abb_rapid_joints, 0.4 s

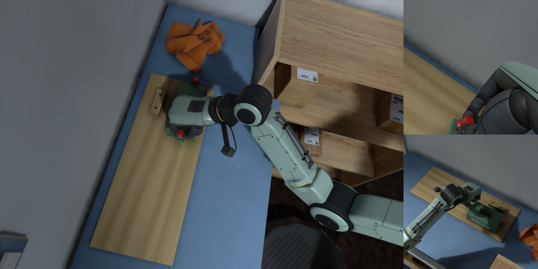R joints -13 32 91 12 -83 -16, 733 208 953, 7 3 -100, 85 52 8, 1, tips 21 40 148, 22 66 151, 8 54 76, -13 51 67. Torso joints 626. Camera 518 455 1684, 21 -36 -91, -65 -74 14
MoveAbsJ [-12.7,32.3,91.0,11.7,-83.4,-16.4], vmax, fine, tool0;
g_MoveTo 0.8;
Set_thumb [20.9,40.1,148.3];
Set_index [21.8,66.3,150.6];
Set_middle [8.1,53.7,75.7];
Set_ring [-13.5,51.4,67.4];
Set_torso [625.8];

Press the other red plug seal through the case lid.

MoveAbsJ [-12.7,32.3,90.7,11.7,-83.6,-16.3], vmax, fine, tool0;
g_MoveTo 0.3;
Set_thumb [21.8,49.5,145.3];
Set_index [23.3,55.8,146.6];
Set_middle [8.1,53.9,76.4];
Set_ring [-13.4,50.6,67.9];
